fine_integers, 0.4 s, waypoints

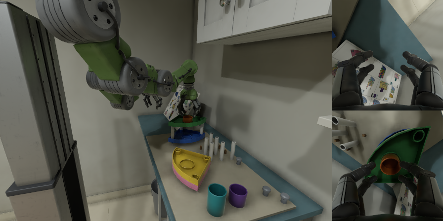R 509 241 185, 10 9 -99, -74 67 -1, 53, tips 18 -34 146, 18 35 146, -18 34 146, -18 -34 146. L 357 528 167, 16 14 -98, -66 75 0, 66, tips 18 41 147, 18 -41 147, -18 -41 147, -18 41 147. Base. Camera 147 -586 478, 25 92 -29, 96 -26 0
50856,24077,18489,-12288,27565,626,5277,1831,-3372,14643,1842,3506,14646,-1842,3358,14618,-1842,-3421,14648,35747,52778,16714,-10414,27545,1067,6618,1850,4129,14673,1842,-4089,14664,-1842,-4091,14673,-1842,4063,14669,0,0,0

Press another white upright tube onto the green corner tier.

53702,16664,20007,-8933,27071,243,2747,1849,-1998,14440,1842,1730,14347,-1842,1622,14316,-1842,-1664,14347,35722,52700,16774,-10413,27540,1079,6617,1850,4111,14673,1842,-4094,14693,-1842,-4127,14675,-1842,4100,14671,10,-5,0
